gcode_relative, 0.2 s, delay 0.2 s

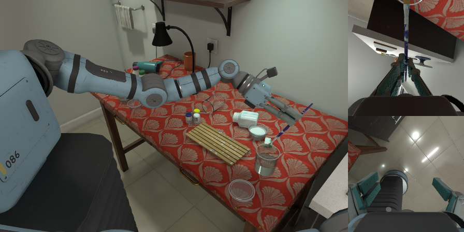R 553 -212 209, 0 0 -100, 0 -100 0, 120. L 693 269 222, 79 -42 -45, 36 91 -21, 6. Camera 417 -304 651, -10 80 -59, 99 7 -7

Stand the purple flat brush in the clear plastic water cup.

T1 G91 G1 X-0.5 Y-0.6 Z-19.7
T2 G91 G1 X0.0 Y0.0 Z0.0 A0.0 B0.0 C0.0 S0.0
